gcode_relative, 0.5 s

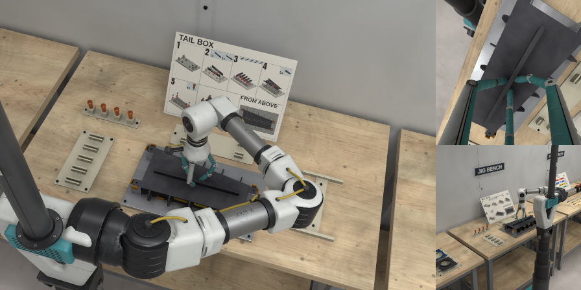R 431 -194 80, -7 -1 -100, 100 -3 -7, 22, tips 0 -9 200, 17 13 197, -17 14 198. Base. Camera -379 -410 1446, 57 11 -81, 27 -96 6

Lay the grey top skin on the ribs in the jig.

G91 G1 X0.0 Y0.0 Z0.0 A0.0 B0.0 C0.0 S47.6
M100 (thumb) 0.0 -17.3 -0.2
M100 (index) 9.7 3.8 1.7
M100 (middle) -11.4 3.8 1.6
